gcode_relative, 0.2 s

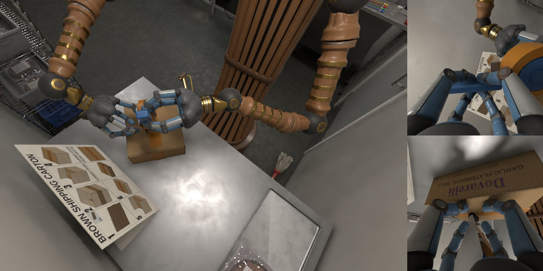R 724 -197 1007, -34 57 -75, -88 9 46, 51, tips 0 -35 178, 36 0 179, 0 36 179, -36 0 179. L 726 -78 1204, 77 -64 -1, -58 -69 -43, 18, tips 0 18 173, 14 2 172, -13 -20 174, -24 -5 175. Base. Camera 904 208 1700, -41 -18 -89, -56 82 9

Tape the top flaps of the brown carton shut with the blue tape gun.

T1 G91 G1 X0.0 Y0.0 Z0.0 A0.0 B0.0 C0.0 S61.2
T2 G91 G1 X19.5 Y23.3 Z0.0 A0.0 B0.0 C0.0 S3.2
T2 M100 (index) 1.1 0.6 0.2
T2 M100 (middle) -0.1 0.0 1.0
